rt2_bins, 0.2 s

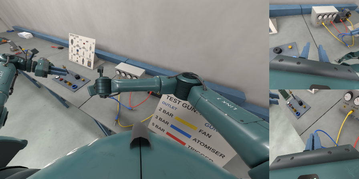R 457 227 192, 56 47 -68, 55 -83 -13, 4. L 560 476 227, 44 -68 -59, -85 -53 -3, 29. Base. Head 3 47. Camera 109 4 572, 68 3 -73, 5 -100 0

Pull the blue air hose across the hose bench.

0 132 144 97 126 119 148 255 128 128 128 128 128 128 187 128 128 128 128 128
